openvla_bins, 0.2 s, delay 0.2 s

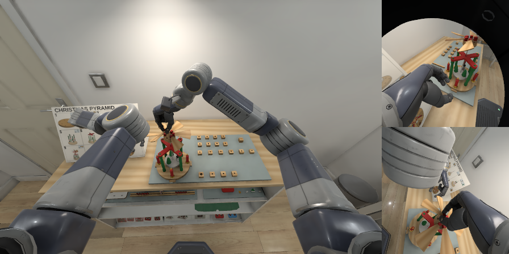R -98 10 488, -4 80 60, -87 -32 36, 0, tips 17 38 123, 16 58 125, 7 45 62, -10 43 56, -22 42 51. L -252 91 595, 44 87 21, -70 48 -53, 28, tips 15 -25 125, 24 -69 125, 7 -68 126, -10 -40 66, -22 -39 60. Base. Camera 619, 0 -74 -67

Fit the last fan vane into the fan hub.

128 132 132 128 128 128 0 128 127 128 128 128 128 128 128 128 128 128 128 128 128 128 128 128 128 128 128 128 76 128 128 128 128 128 128 128 128 128 128 128 128 128 128 128 128 128 128
